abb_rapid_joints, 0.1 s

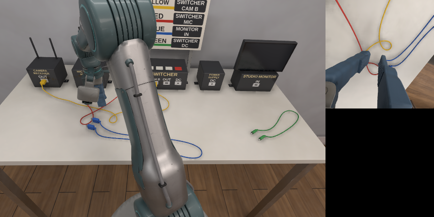R joints -49 25 99 -2 60 -70, 380 392 86, -2 -8 -100, -86 -51 5, 26. Torso joints 34. Base. Camera -135 -13 637, 71 19 -68, 31 -95 5
MoveAbsJ [-49.2,24.9,99.1,-2.4,59.8,-70.3], vmax, fine, tool0;
g_MoveTo 25.9;
Set_torso [34.5];
Set_base [0.0,0.0,0.0];

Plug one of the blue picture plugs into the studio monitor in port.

MoveAbsJ [-50.1,24.8,100.1,-0.4,59.4,-63.1], vmax, fine, tool0;
